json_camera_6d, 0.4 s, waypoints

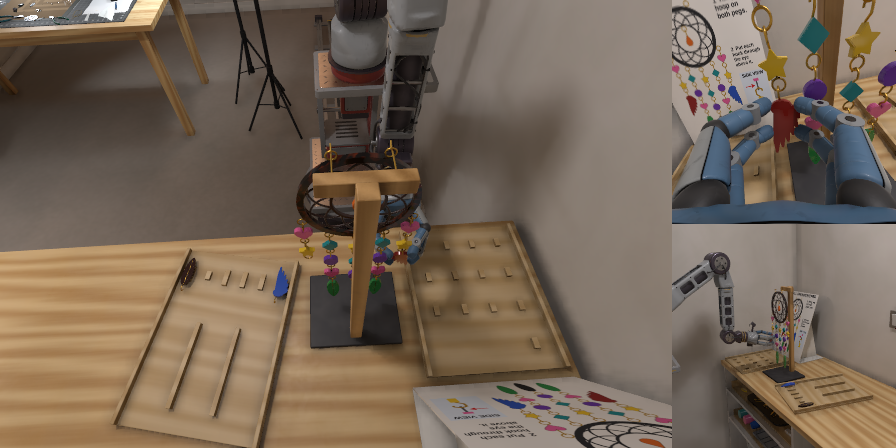R 119 57 620, -2 92 -39, -98 5 18, 23, tips 19 -21 146, 18 19 146, -18 20 146, -18 -20 146. Base. Camera 1551, -2 -56 -83
{"arm": {"position": [0.119, 0.057, 0.620], "rotation": [-0.191, -0.387, -0.902, -0.981, 0.054, 0.185], "gripper": 0.023, "thumb": [0.019, -0.021, 0.146], "index": [0.018, 0.019, 0.146], "middle": [-0.018, 0.020, 0.146], "ring": [-0.018, -0.020, 0.146]}, "base": [0.000, 0.000, 0.000]}

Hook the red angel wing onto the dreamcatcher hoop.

{"arm": {"position": [0.120, 0.056, 0.621], "rotation": [-0.188, -0.388, -0.902, -0.982, 0.055, 0.181], "gripper": 0.009, "thumb": [0.019, -0.018, 0.145], "index": [0.018, 0.015, 0.145], "middle": [-0.018, 0.012, 0.144], "ring": [-0.018, -0.013, 0.144]}, "base": [0.000, 0.000, 0.000]}
